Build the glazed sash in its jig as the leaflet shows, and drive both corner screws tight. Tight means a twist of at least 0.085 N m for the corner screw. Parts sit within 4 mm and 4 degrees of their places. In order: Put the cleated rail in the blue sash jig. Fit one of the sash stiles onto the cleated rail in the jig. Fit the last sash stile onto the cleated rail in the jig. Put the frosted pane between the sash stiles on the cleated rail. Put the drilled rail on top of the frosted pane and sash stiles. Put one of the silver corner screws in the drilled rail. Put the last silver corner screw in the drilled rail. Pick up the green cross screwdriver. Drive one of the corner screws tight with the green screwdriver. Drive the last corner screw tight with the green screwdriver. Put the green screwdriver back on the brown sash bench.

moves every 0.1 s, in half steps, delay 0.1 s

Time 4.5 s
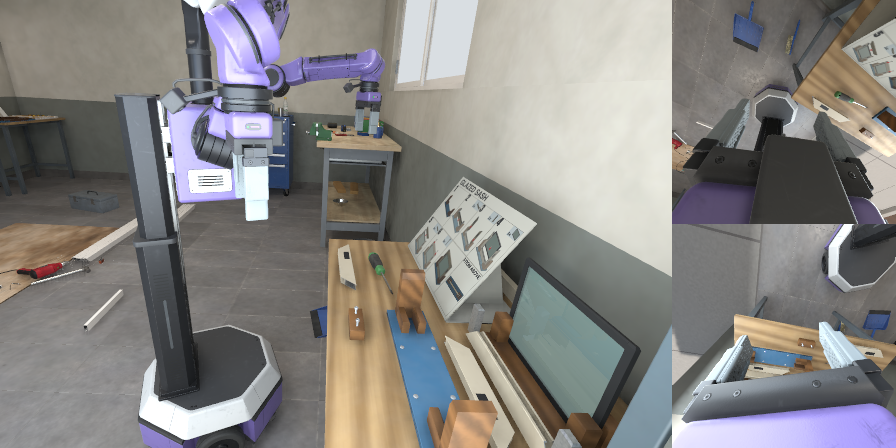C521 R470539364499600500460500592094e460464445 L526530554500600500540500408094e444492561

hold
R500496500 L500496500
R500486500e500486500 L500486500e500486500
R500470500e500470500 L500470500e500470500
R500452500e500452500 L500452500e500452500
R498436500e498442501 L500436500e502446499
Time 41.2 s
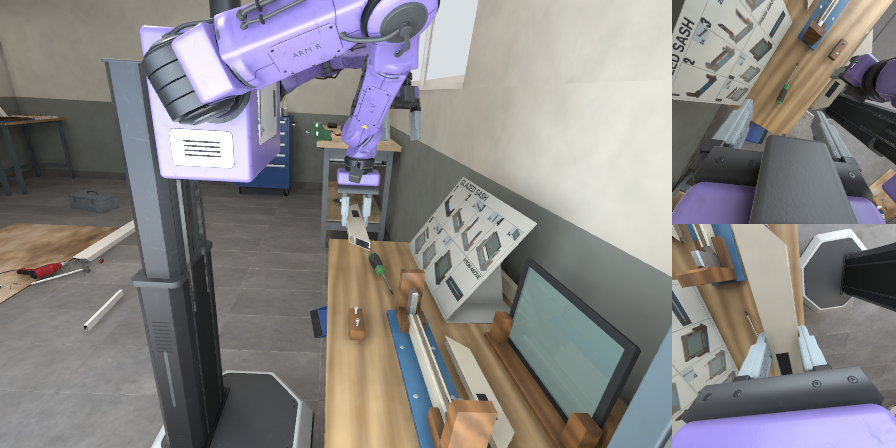C521 R514573436500600499400500496039e516470367 L543526471511596476410500456085e488474553

B501500499
B505500491
B512500477
B521499459
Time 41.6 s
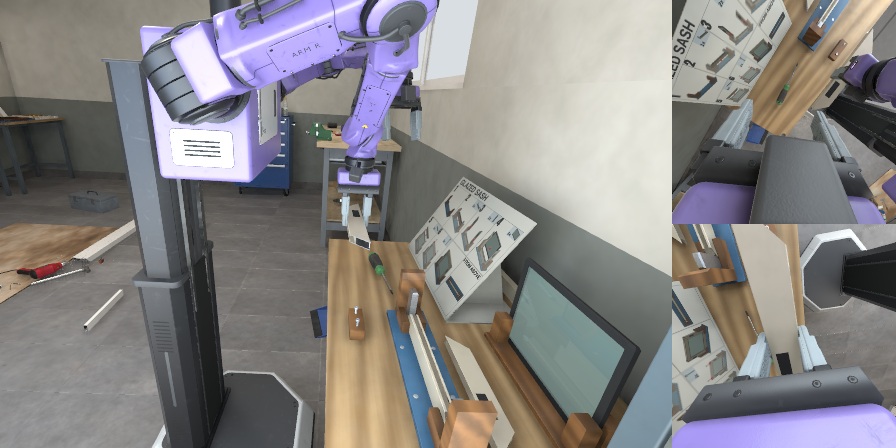C521 R514572435500600499400500497039e516470367 L544526470511596476410500457085e489474552

L508502494 B530498443
R508502494 B536498432
B539497427
R501500496 B540497425
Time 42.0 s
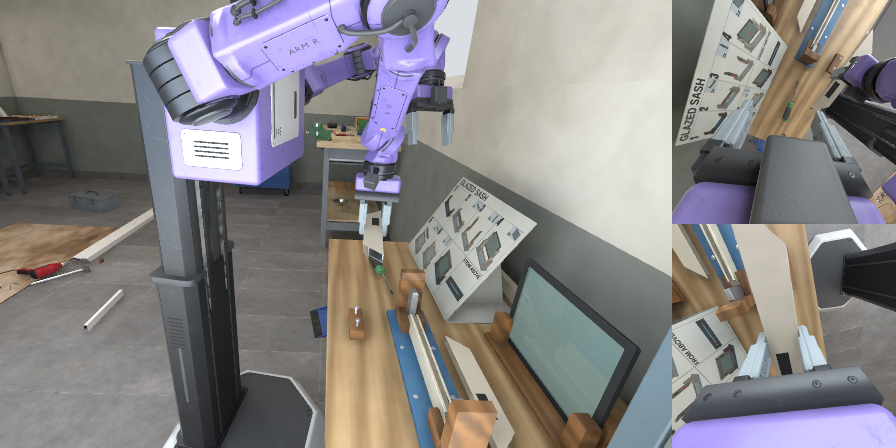C521 R526572421499600499401500512039e516470355 L560526450507596475404500472085e516474542

L496498499500502500500 B539497428
B534498438
B527499449
B519499464
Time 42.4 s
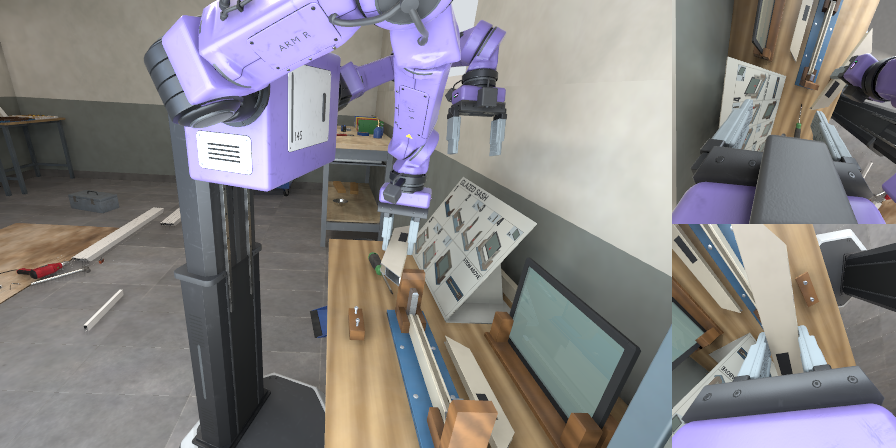C521 R536573402499600500405499531039e513470338 L575526424502597474400499491085e550474522

L495498505 B510500481
hold
R497496505 L494498507
R497498505
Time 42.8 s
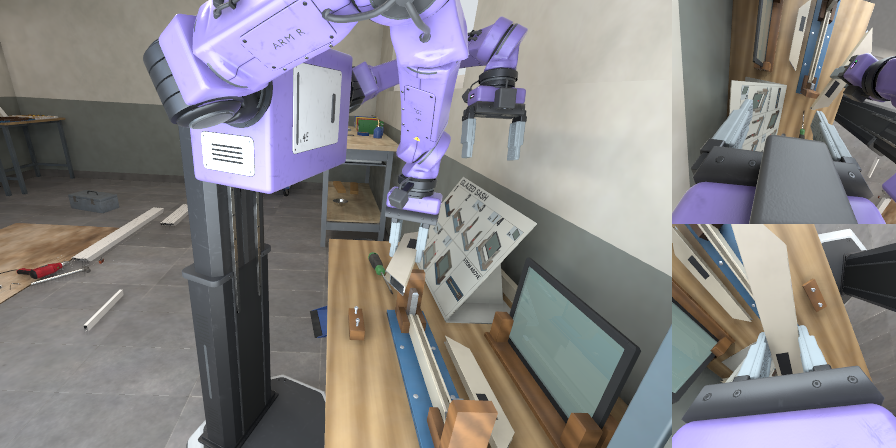C521 R538573397499600500407499536039e512470333 L578526417500597474400499496085e561474514

L500500502500498500500
hold
hold
hold
